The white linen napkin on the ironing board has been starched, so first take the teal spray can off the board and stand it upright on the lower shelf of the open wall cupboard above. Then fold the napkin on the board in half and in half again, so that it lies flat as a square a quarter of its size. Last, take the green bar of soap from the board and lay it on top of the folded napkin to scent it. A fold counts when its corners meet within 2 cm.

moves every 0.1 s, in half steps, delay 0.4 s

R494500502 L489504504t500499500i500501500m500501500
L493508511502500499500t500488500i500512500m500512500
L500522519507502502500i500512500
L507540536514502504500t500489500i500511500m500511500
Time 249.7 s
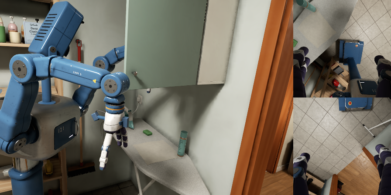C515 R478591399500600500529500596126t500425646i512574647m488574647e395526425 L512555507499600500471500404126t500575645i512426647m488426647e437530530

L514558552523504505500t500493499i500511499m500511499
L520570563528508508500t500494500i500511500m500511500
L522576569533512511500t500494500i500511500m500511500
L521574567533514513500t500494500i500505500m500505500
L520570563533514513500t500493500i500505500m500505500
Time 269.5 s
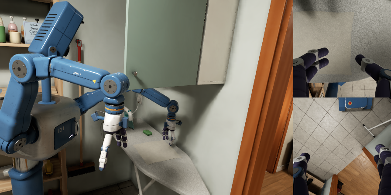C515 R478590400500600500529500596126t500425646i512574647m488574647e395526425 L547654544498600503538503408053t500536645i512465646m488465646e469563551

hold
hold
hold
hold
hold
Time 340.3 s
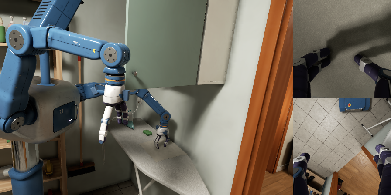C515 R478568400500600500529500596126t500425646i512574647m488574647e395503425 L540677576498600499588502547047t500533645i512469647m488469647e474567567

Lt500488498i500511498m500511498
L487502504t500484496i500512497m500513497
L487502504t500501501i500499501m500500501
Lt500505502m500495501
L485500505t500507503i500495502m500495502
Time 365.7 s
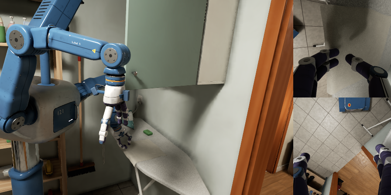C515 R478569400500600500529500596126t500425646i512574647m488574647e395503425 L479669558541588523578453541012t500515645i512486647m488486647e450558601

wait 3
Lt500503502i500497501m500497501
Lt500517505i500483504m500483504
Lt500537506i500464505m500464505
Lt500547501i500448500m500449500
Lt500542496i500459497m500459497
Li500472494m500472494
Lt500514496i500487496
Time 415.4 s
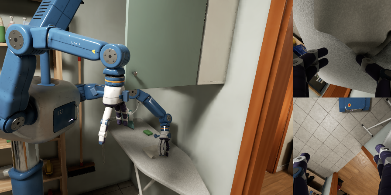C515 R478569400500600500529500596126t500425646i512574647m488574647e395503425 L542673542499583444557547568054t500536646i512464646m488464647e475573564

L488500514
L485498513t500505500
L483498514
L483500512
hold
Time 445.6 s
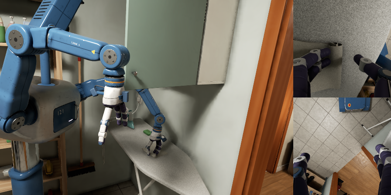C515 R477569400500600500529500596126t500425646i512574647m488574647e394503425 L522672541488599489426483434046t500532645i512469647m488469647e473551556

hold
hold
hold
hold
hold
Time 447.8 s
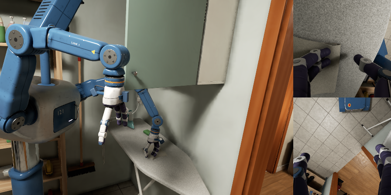C515 R477569400500600500529500596126t500425646i512574647m488574647e394503425 L518673538487599488426483434046t500532645i512469647m488469647e472549555

L544468520506500494500
L562484523508500493500
L568496523510502491500
L570502522510502491500
L570502522510500491500
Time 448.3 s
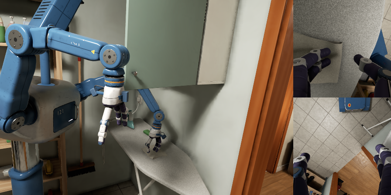C515 R477569400500600500529500596126t500425646i512574647m488574647e394503425 L524664540490599490426486434046t500532645i512469647m488469647e470545556

L561502521510500491500
L541504517508500491500
L521504512
L505502509
L496498508502500499500
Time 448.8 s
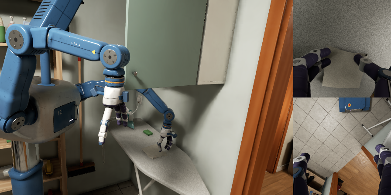C515 R477569400500600500529500596126t500425646i512574647m488574647e394503425 L544664545497600498424496435046t500532645i512469647m488469647e475557550

hold
hold
hold
hold
L476504510503504501500t500494500i500506500m500506500
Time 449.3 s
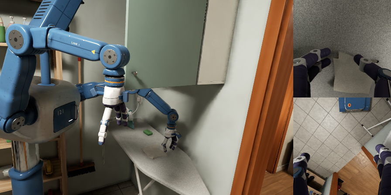C515 R477569400500600500529500596126t500425646i512574647m488574647e394503425 L549665546499600500424499435046t500532645i512469647m488469647e476561549

L472502517502510499500t500488500i500512500m500512500
L464500526501518497500t500488500i500512500m500512500
L455500531501524497500t500488500i500512500m500512500
L450500535503526497500t500492497i500507498m500507498
L452500534503526497500t500496500i500504500m500504500
L458504532504522499500t500491497i500507498m500507498
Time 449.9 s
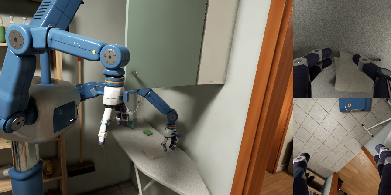C515 R477569400499600500529500596126t500425646i512574647m488574647e394503425 L548665548501600500421501439031t500525646i512476647m488476647e475557552

L463506530504518499500t500482492i500515494m500515494
L470510526502510499500t500497499i500503499m500503499
L477514522t500507503i500495502m500495502
L481516519503502501500i500492504m500492504
L483514518
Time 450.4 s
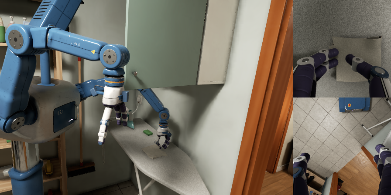C515 R477569400500600500529500596126t500425646i512574647m488574647e394503425 L537667555504600501409504459008t500512644i512487645m488487646e471550561

L483512520
L481510521500498500500
L481506521
L482504522
L484502522
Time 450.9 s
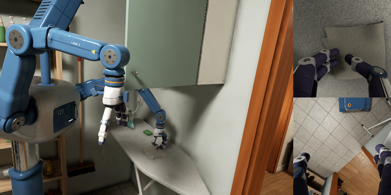C515 R477569400500600500529500596126t500425646i512574647m488574647e394503425 L533671559503600501407504464012t500515645i512486646m488486647e471552564

L482500522
L481498521
L481496521
L481494521
L482494522
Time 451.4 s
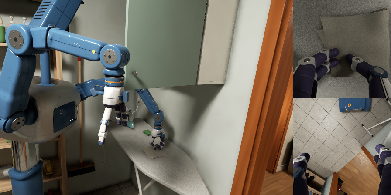C515 R477569400500600500529500596126t500425646i512574647m488574647e394503425 L531674563504600501407504463012t500515645i512486647m488486647e470553568

L483496520
L484496516
L487496512
hold
hold
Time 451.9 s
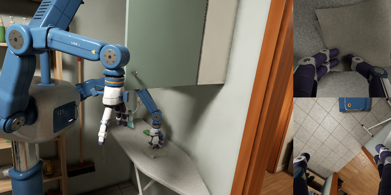C515 R477569400500600500529500596126t500425646i512574647m488574647e394503425 L528674567504600501407504463012t500515645i512486647m488486647e468553573

hold
hold
hold
L490488507
L488478508t500506500i500493500m500494500
L487468511t500518500i500482500m500482500
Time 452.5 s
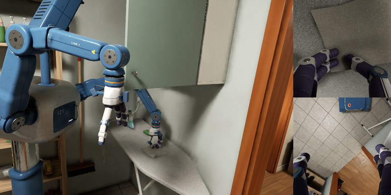C515 R477569400500600500529500596126t500425646i512574647m488574647e394503425 L527674568504600501407504463012t500515645i512486647m488486647e468553573

L488462510t500505500i500494500m500494500
L495452506t500512500i500487500m500487500
L504448499t500519500i500481500m500481500
L522456485t500519500
L540468473
L544478467
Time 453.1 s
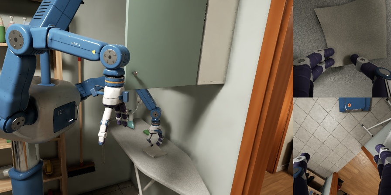C515 R477569400500600500529500596126t500425646i512574647m488574647e394503425 L527668569504600501407504463033t500526645i512475647m488476647e465548576

L538484469
L523488480
L506492494
L497492505
hold
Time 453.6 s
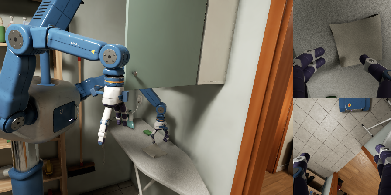C515 R477569400500600500529500596126t500425646i512574647m488574647e394503425 L537659562503600501407503463070t500544645i512457647m488457647e469547565

hold
L493498504
L492498509
L486500528501498502500
L480502550501496504500
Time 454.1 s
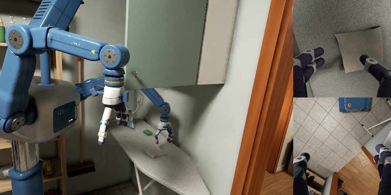C515 R477569400500600500529500596126t500425646i512574647m488574647e394503425 L540658560503600501407504463071t500545645i512456647m488457647e470548563

L471504576502494506500
L464506597500492506500
L459504611500490506500
L459502616499490504500
L456498614501490504500
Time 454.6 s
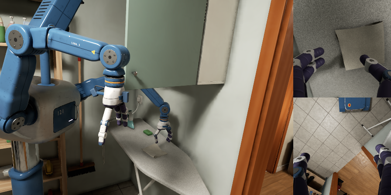C515 R477569400500600500529500596126t500425646i512574647m488574647e394503425 L538659565502600501407502462071t500545645i512456647m488457647e469550569

L454496615501490504500
L452496614503490501500
L451494612502490499500
L451492610502490499500
L448492607504490499500
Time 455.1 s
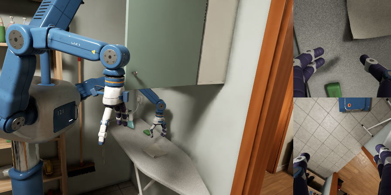C515 R477569400499600500529500596126t500425646i512574647m488574647e394503425 L530661593497600499411497455071t500545645i512456647m488457647e461555588

L450490595504490499500
L452490582504490499500
L463490556504492499500
L472490530
L479490513502498499500
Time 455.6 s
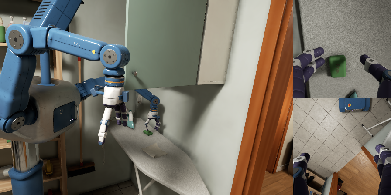C515 R477569400499600500529500596126t500425646i512574647m488574647e394503425 L520662621499600498415498448071t500545645i512456647m488457647e450562602

L482490503
hold
hold
hold
hold
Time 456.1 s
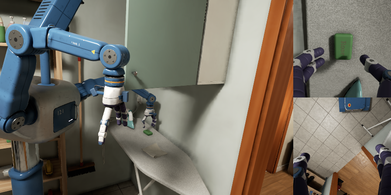C515 R477569400500600500529500596126t500425646i512574647m488574647e394503425 L516662632500600499417499444071t500545645i512456647m488457647e446565605

L484490497
hold
hold
L483490499
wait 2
L483502499500498500500t500499500i500501500m500501500
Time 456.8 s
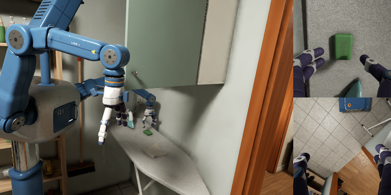C515 R477569400500600500529500596126t500425646i512574647m488574647e394503425 L516662632500600500417500444071t500545645i512456647m488457647e446564605

L485518498500496500500
L485530498
L487534498502496499500
L487532498
L487526498
L487514500
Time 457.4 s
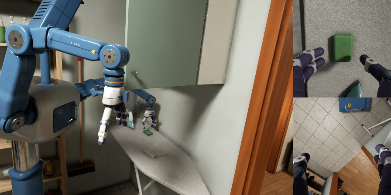C515 R477569400500600500529500596126t500425646i512574647m488574647e394503425 L516667631500600499418499443070t500544645i512457647m488457647e449566603

L485504500
hold
L487492500
hold
Lt500495500i500505500m500505500
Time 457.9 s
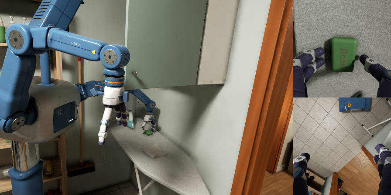C515 R477569400500600500529500596126t500425646i512574647m488574647e394503425 L516675631500600500418500442070t500544645i512457647m488457647e453570600

hold
Lt500495500i500505500
Lt500495500i500505500m500505500
Lt500495500i500505500m500505500
Lt500495500i500505500m500505500
Lt500495500i500505500m500505500
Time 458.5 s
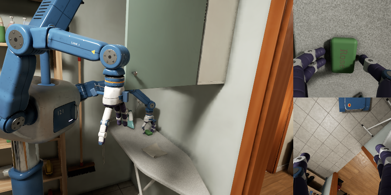C515 R477569400500600500529500596126t500425646i512574647m488574647e394503425 L516675631500600500418500442062t500540645i512461647m488461647e454570600

Lt500495500i500505500m500505500
Lt500495500i500505500m500506500
Lt500499500i500501500m500501500
Lt500496499i500503499m500504499
Lt500491498i500506498m500506498
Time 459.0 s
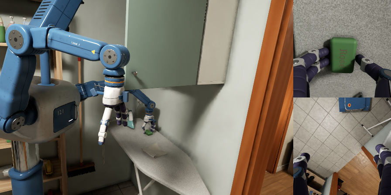C515 R477569400500600500529500596126t500425646i512574647m488574647e394503425 L516675631500600500418500442049t500534645i512467647m488467647e454570600

Lt500488497i500509498m500509498
hold
Lt500488497m500509498
Li500509498
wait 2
L488470495
L489448491
L489424478
L491416459
L495430432501496502500
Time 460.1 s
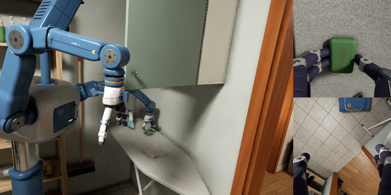C515 R477569400499600500529500596126t500425646i512574647m488574647e394503425 L516674631500600500418500443045t500532645i512469646m488469647e453569601

L498458413
L501476397499496503500
L503488396
L504490398500496500500
L504490398500496500500
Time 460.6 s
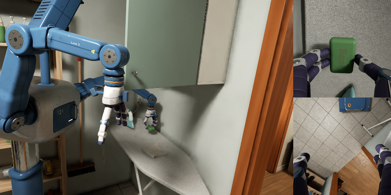C515 R477569400500600500529500596126t500425646i512574647m488574647e395503425 L519659617500600500419500442045t500532645i512469646m488469647e446559604

L501492397500496500500
L503492396498496501500
L507494397498496501500
L509498403500496500500
L506514420
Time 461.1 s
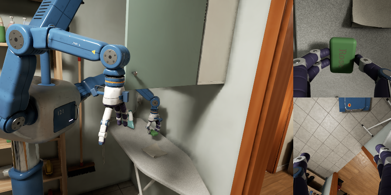C515 R477569400500600500529500596126t500425646i512574647m488574647e394503425 L524658589500600501421501439045t500532645i512469646m488469647e454550592

L503528442
L499526469
L496514487
L494504500
hold
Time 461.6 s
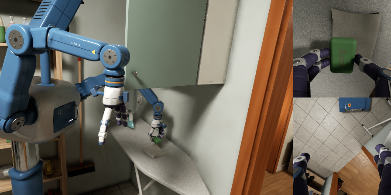C515 R477570399500600500529500596126t500425646i512574647m488574647e394503425 L528660565500600501422500438045t500532645i512469646m488469647e465545573

L492496507
hold
hold
hold
hold
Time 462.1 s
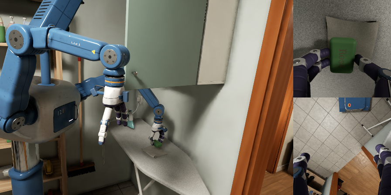C515 R477569400500600500529500596126t500425646i512574647m488574647e394503425 L529663562500600500422500438045t500532645i512469646m488469647e466546571

L492496509
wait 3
L491502505
L489510506
L489516506
L492516507
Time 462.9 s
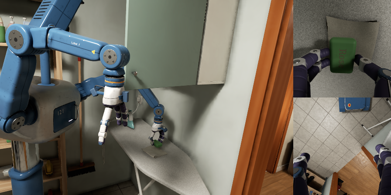C515 R477569400500600500529500596126t500425646i512574647m488574647e394503425 L529663563500600500422500438045t500532645i512469646m488469647e467546571

L490516509
L488514510
L488512510
L488510510
L488508510
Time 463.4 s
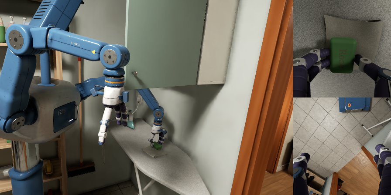C515 R477569400500600500529500596126t500425646i512574647m488574647e394503425 L528668563500600500422500438045t500532645i512469646m488469647e468549570

L490506507
L490502507
hold
hold
hold
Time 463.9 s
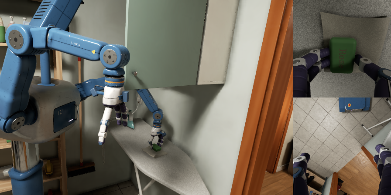C515 R477569400500600500529500596126t500425646i512574647m488574647e394503425 L528672564500600500422500438045t500532645i512469646m488469647e469552569

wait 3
L492498507
L492500507
L492500507
L492500507
hold
L492498507
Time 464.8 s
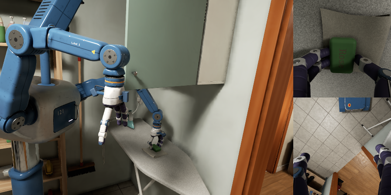C515 R477569400500600500529500596126t500425646i512574647m488574647e394503425 L527673564500600500422500438045t500532645i512469646m488469647e469552569

L492500507
hold
hold
hold
hold
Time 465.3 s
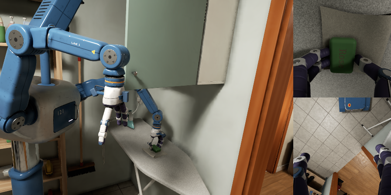C515 R477569400500600500529500596126t500425646i512574647m488574647e394503425 L527674564500600500422500438045t500532645i512469646m488469647e470553569

L492492507
L492486507
L490480507
L488478508
L487478506
L488476508
L488476508
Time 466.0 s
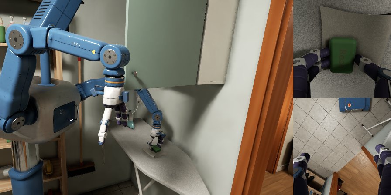C515 R477569400499600500529500596126t500425646i512574647m488574647e394503425 L527673564500600500422500438045t500532645i512469646m488469647e469552570

L490474507
L491472505
L496470499
L500474494
L505480488
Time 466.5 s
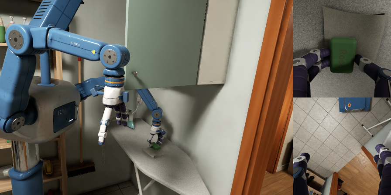C515 R477569400500600500529500596126t500425646i512574647m488574647e394503425 L527668564500600500422500438045t500532645i512469646m488469647e467548572

L507490487
L505498490
L499498496
hold
hold
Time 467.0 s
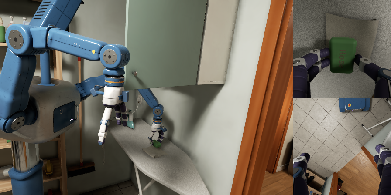C515 R477569400500600500529500596126t500425646i512574647m488574647e394503425 L529663562500600500422500438045t500532645i512469646m488469647e467546569

hold
L492506507
L493516504
L493520504
L491518505
